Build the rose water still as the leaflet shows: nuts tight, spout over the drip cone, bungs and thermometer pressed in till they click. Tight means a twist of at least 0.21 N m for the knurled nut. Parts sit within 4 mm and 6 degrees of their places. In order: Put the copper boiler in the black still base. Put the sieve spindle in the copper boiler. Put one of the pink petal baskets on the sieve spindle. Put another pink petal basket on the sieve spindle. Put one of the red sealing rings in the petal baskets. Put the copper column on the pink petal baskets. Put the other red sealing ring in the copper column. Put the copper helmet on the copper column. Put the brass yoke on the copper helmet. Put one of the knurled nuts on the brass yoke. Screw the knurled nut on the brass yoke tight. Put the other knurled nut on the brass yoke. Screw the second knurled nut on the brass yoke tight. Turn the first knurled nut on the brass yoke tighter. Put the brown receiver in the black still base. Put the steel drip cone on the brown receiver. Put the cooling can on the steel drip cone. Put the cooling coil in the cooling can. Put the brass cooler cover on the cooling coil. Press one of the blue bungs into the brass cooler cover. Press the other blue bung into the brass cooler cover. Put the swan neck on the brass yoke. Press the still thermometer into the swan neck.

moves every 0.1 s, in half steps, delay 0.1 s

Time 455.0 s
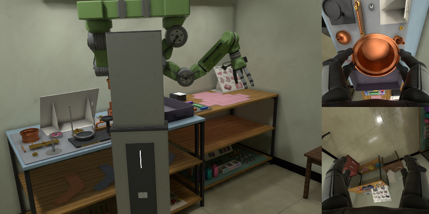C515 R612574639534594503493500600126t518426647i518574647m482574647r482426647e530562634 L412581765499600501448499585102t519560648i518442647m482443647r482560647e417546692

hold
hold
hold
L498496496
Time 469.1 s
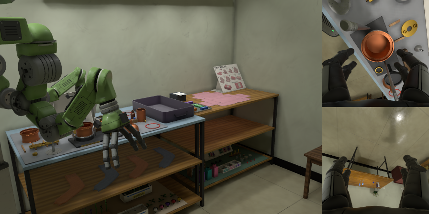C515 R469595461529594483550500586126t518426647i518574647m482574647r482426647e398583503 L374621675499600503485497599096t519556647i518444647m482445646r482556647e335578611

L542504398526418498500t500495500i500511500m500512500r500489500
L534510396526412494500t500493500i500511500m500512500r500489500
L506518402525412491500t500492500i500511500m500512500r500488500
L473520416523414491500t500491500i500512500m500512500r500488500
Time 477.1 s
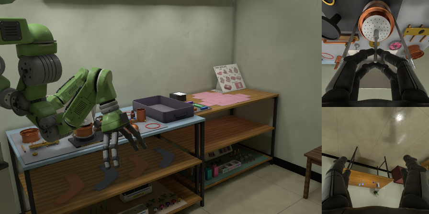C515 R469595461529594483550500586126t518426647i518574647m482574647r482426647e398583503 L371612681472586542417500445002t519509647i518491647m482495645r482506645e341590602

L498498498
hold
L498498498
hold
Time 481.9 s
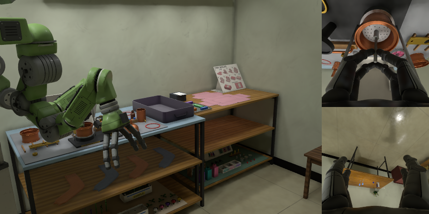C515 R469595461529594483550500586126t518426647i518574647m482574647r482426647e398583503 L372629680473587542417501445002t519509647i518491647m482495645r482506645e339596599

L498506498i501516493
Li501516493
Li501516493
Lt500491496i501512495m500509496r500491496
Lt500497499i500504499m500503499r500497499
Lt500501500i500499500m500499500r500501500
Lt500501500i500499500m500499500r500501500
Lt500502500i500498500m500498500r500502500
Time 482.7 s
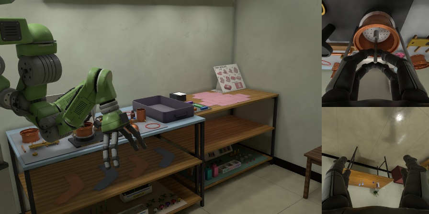C515 R469595461529594483550500586126t518426647i518574647m482574647r482426647e398583503 L372631680474587542417501445005t518511647i518490648m482493646r482507646e338597599

Lt500502500i500498500m500498500r500502500
L496498500t500506500i500493500m500494500r500506500
Lt500510499i500489499m500488500r500512500
L498496500t500511500i500488499m500486501r500514501
L498480500m500489501
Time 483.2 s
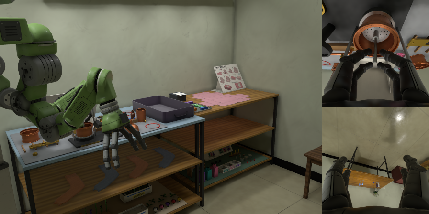C515 R469595461529594483550500586126t518426647i518574647m482574647r482426647e398583503 L371631680473587542417501445020t518519647i518482647m482485646r482515646e338597599

L498456502
L496424502m500497500r500503500
L494402506498500500500
L483402517496504500500
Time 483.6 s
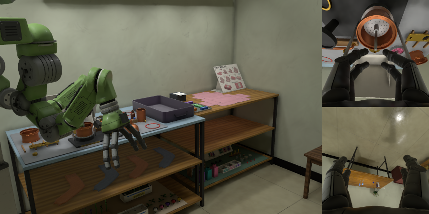C515 R469595461529594483550500586126t518426647i518574647m482574647r482426647e398583503 L371620680474587542417502445032t518524647i518476647m482477647r482523647e339595600

L470418532492506498500
L449442551488508497500
L428460564486512495500
L404484560486514495500
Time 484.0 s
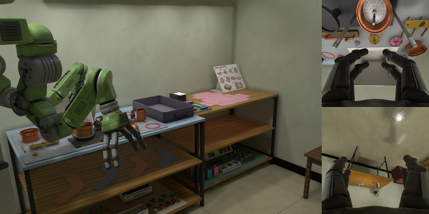C515 R469595461529594483550500586126t518426647i518574647m482574647r482426647e398583503 L364605688477590538414499449032t518524647i518476647m482476646r482524646e340587608

L389504549488514495500
L382528533490512495500
L385546519492510496500
L391566512490510495500
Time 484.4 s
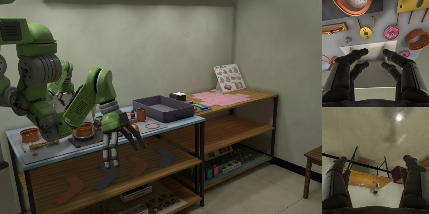C515 R469595461529594483550500586126t518426647i518574647m482574647r482426647e398583503 L342607697484593532410499457032t518524647i518476647m482476646r482524646e329586615

L399580510490512495500
L411598509488512495500
L426606506488512495500
L450608503492508496500
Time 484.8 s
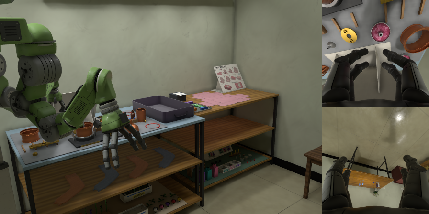C515 R469595461529594483550500586126t518426647i518574647m482574647r482426647e398583503 L322626699490596525406499465032t518524647i518476647m482476646r482524646e317593613

L472602502496504498500
L490580501500502500500
L500554500
L504526500
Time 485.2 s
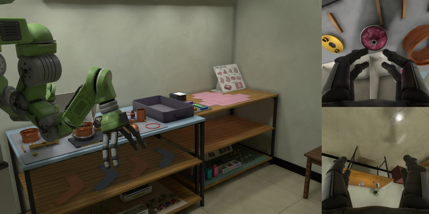C515 R468595461529594483550500586126t518426647i518574647m482574647r482426647e398583503 L317645700492597522405499468032t518524647i518476647m482476646r482524646e313597611

hold
hold
hold
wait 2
L502514496
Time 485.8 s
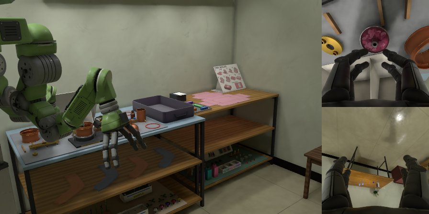C515 R469595461529594483550500586126t518426647i518574647m482574647r482426647e398583503 L317647700492597523405499468032t518524647i518476647m482476646r482524646e313598610

L506528494500500498500
L506538494
L502536496
L500524498502500500500
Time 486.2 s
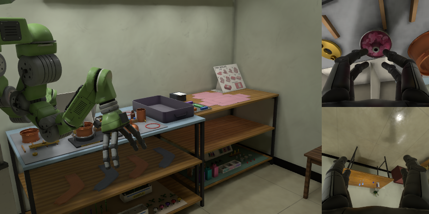C515 R469595461529594483550500586126t518426647i518574647m482574647r482426647e398583503 L318653700493597522405500468032t518524647i518476647m482476646r482524646e313599610

hold
hold
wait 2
L498500498t501496500i500503500m500502500r500498500
Lt501494500i500505500m500505500r500495500
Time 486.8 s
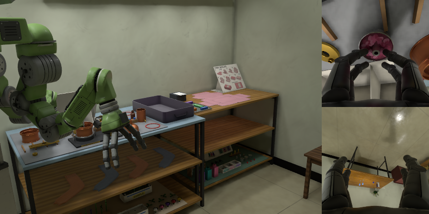C515 R469595461529594483550500586126t518426647i518574647m482574647r482426647e398583503 L318655700492597523405500468032t518524647i518476647m482476646r482524646e313600609

L498500498t500494500
L498500498500502500500t500494500i500505500m500505500r500495500
Lt500494500i500505500m500505500r500495500
L500498498500500500500t500494500i500505500m500505500r500495500
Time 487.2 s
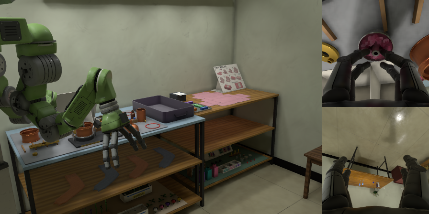C515 R469595461529594483550500586126t518426647i518574647m482574647r482426647e398583503 L318655699492597523405500469021t518517647i518480647m482481646r482519646e313600609

Lt500494499i500505500m500505500r500495500
Lt500499499i500501500m500505500r500495500
Li500500499m500505500r500495500
Lm500505500r500495500
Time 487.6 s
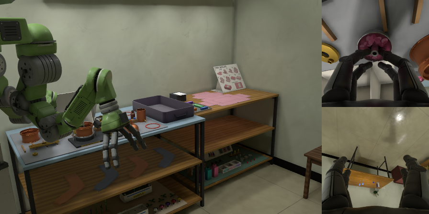C515 R469595461529594483550500586126t518426647i518574647m482574647r482426647e398583503 L318655699492597523405500469014t519513647i518483647m482487647r482514647e313600609

Lm500505500r500495500
Lm500505500r500495500
L500498498500498500500m500505500r500495500
Lt500497499i500504499m500503499r500497499
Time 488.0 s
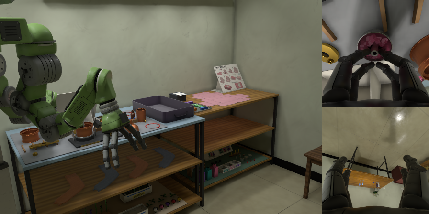C515 R469595461529594483550500586126t518426647i518574647m482574647r482426647e398583503 L318655699492597523405500469016t519514647i518482647m482492647r482508647e313600609

L500496498500500500500t500493498i500510497m500508496r500492496
Lt500489495i500516494m500514492r500486492
Lt500489495i500516493m500515492r500485492
Lt500489495i500517493m500515492r500485492
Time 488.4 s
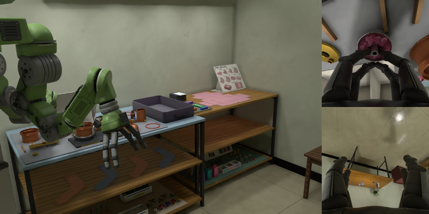C515 R469595461529594483550500586126t518426647i518574647m482574647r482426647e398583503 L319655699492597523405500468012t519512646i518484646m482494646r482506646e313600609

hold
L500496498
L500478498
L502454496500502500500
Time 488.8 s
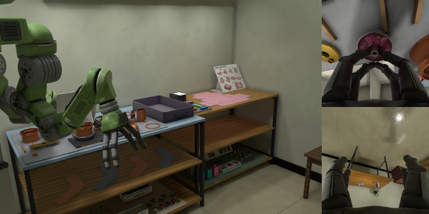C515 R469595461529594483550500586126t518426647i518574647m482574647r482426647e398583503 L319655699492597523405500468011t519512646i518484646m482495646r482506646e313600609

L512428497500508500500
L526410498498518500500
L552402501498532500500
L576402503498544500500
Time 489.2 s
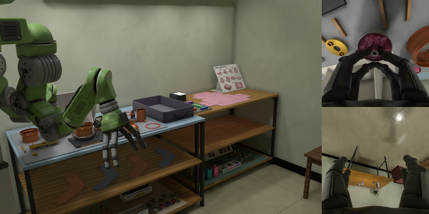C515 R469595461529594483550500586126t518426647i518574647m482574647r482426647e398583503 L321642699494597523403500474011t519512646i518484646m482495646r482506646e314598610

L595408494496550500500
L603412484496550500500
L608422476498548498500
L610426473500546498500
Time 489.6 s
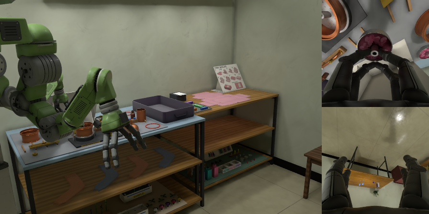C515 R469595461529594483550500586126t518426647i518574647m482574647r482426647e398583503 L339624698501597523400500507011t519512646i518484646m482495646r482506646e320591615

L608434462500542498500
L607442450500538500500
L596458442500530500500
L582472443502524498500
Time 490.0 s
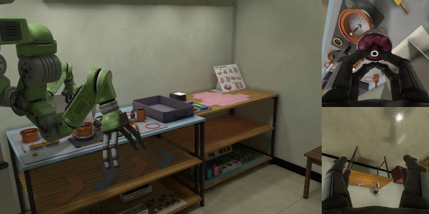C515 R469595461529594483550500586126t518426647i518574647m482574647r482426647e398583503 L362610691508597522407500536011t519512646i518484646m482495646r482506646e329585615

L555496457500516498500
L532520472500510498500
L511538485
L500546492
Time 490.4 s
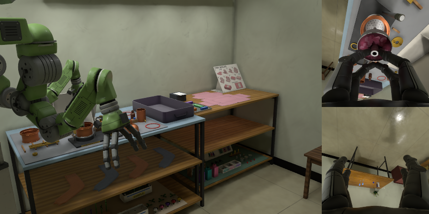C515 R469595461529594483550500586126t518426647i518574647m482574647r482426647e398583503 L375609682511597522412500548011t519512646i518484646m482495646r482506646e334586611

L496530496
L498510498500502500500
hold
hold
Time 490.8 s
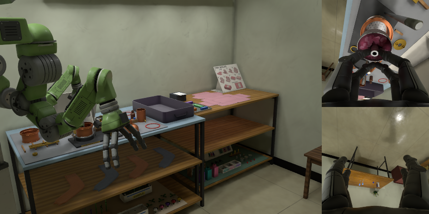C515 R469595461529594483550500586126t518426647i518574647m482574647r482426647e398583503 L375615681512597521412500548011t519512646i518484646m482495646r482506646e333589609

hold
hold
hold
L494506498
L492512498500500498500
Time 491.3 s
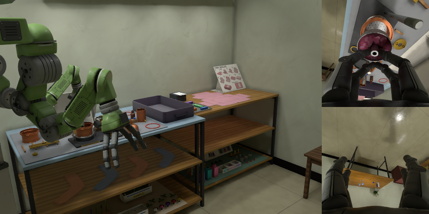C515 R469595461529594483550500586126t518426647i518574647m482574647r482426647e398583503 L375615681512597521413500549011t519512646i518484646m482495646r482506646e333589609

L492510498
hold
hold
hold
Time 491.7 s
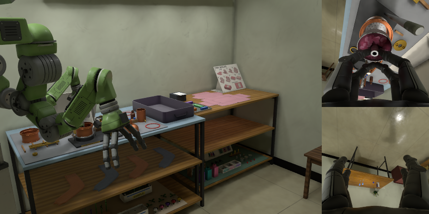C515 R469595461529594483550500586126t518426647i518574647m482574647r482426647e398583503 L374617681513597521413501549011t519512646i518484646m482495646r482506646e332591608

hold
L498500500
L498502502
L498504502
L498504502
L498506500
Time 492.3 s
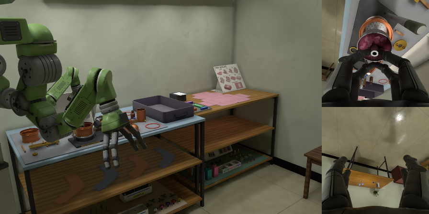C515 R469595461529594483550500586126t518426647i518574647m482574647r482426647e398583503 L375618681513597521413501549011t519512646i518484646m482495646r482506646e332591608

L498506500
L498506498
hold
hold
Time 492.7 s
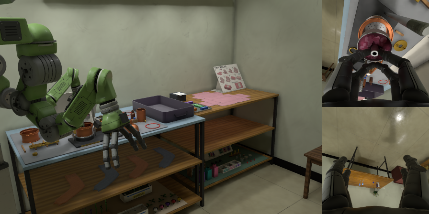C515 R469595461529594483550500586126t518426647i518574647m482574647r482426647e398583503 L374619682512597521413501549011t519512646i518484646m482495646r482506646e332591608

hold
L498514498
L500530498
L500542498
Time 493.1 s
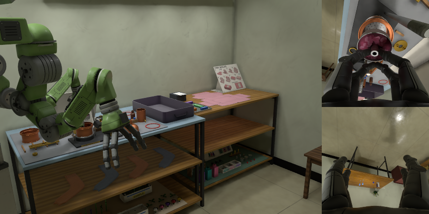C515 R469595461529594483550500586126t518426647i518574647m482574647r482426647e398583503 L374620682513597521413501549011t519512646i518484646m482495646r482506646e332592607

L500544500
L498546500
L496544500
L496540498
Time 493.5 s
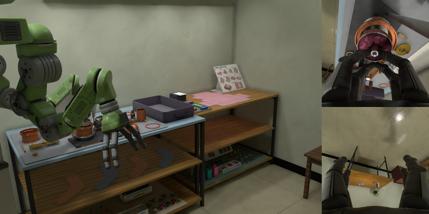C515 R469595461529594483550500586126t518426647i518574647m482574647r482426647e398583503 L375630682512597521413501549011t519512646i518484646m482495646r482506646e331595606

L498534498
L498520498
L498506498
hold
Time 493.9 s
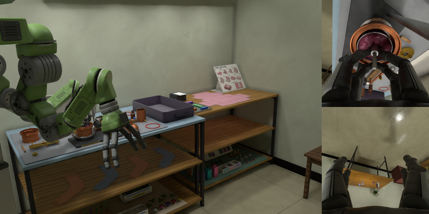C515 R469595461529594483550500586126t518426647i518574647m482574647r482426647e398583503 L374637682512597521413501549011t519512646i518484646m482495646r482506646e330597604

hold
Lt500495498i500509497m500508497r500492497
L498500498500498500500t500499500i500501500m500501500r500499500
Lt500501500i500499500m500499500r500501500
L498500500500500500500t500501500i500498500m500499500r500502500
